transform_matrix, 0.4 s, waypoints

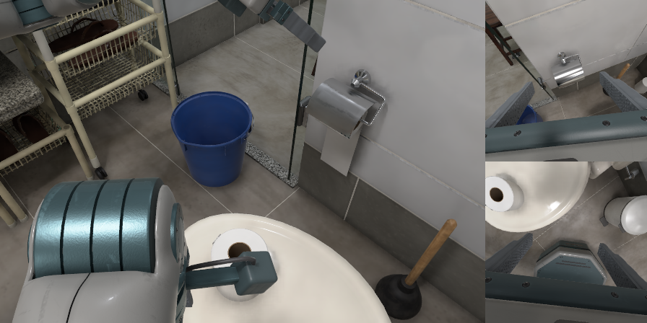R 512 101 719, 0 0 -100, 0 -100 0, 128. L 670 637 809, 61 38 -70, 52 -86 -2, 128. Camera 589 -11 1177, -1 66 -75, 100 1 -1
right matrix: 1.000 0.000 -0.001 0.512 0.000 -1.000 -0.002 0.101 -0.001 0.002 -1.000 0.719; gripper: 0.128
left matrix: 0.604 0.516 0.607 0.670 0.349 -0.856 0.381 0.637 0.717 -0.018 -0.697 0.809; gripper: 0.128

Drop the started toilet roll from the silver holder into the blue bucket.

right matrix: 1.000 0.000 -0.001 0.512 0.000 -1.000 -0.001 0.101 -0.001 0.001 -1.000 0.719
left matrix: 0.492 0.602 0.629 0.706 0.369 -0.798 0.476 0.656 0.789 -0.002 -0.615 0.825
